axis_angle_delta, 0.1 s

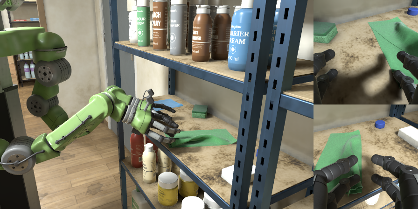R 634 85 66, 84 33 -42, 36 -93 0, 21, tips 18 -20 146, 18 17 147, -18 17 146, -18 -18 146. L 577 269 29, 89 21 -40, 22 -98 -3, 100, tips 18 58 147, 18 -58 147, -18 -58 147, -18 58 147. Camera 818 -678 452, -28 90 -34, 95 30 0

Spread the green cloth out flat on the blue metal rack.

right position: -0.6 2.1 -0.4; rotation: -0.02 0.05 1.00 2.0; gripper: 4.3; thumb: 0.0 -1.0 0.1; index: 0.0 1.3 0.0; middle: 0.0 1.3 0.0; ring: 0.0 -1.3 0.0
left position: 0.1 0.1 -0.2; rotation: 0.84 0.52 0.15 0.5; gripper: 10.1; thumb: 0.0 0.0 0.0; index: 0.0 0.0 0.0; middle: 0.0 -0.1 0.0; ring: 0.0 -0.2 0.1
